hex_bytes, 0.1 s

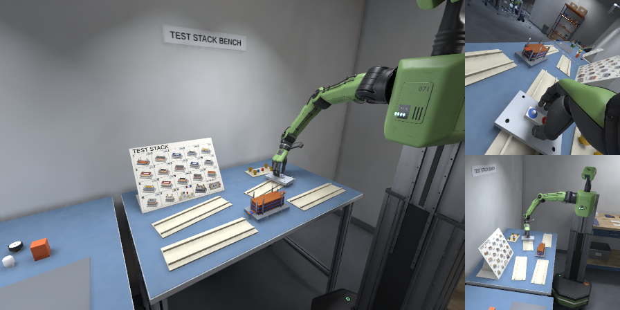R 281 501 1139, 2 100 -3, -70 -1 -71, 42, tips 15 19 125, 24 75 125, 6 76 126, -10 40 66. Base. Camera 559, 0 32 95, 100 -1 0

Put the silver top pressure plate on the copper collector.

80580782E81F7C37FD907800800800800800800800800800800800800800800800
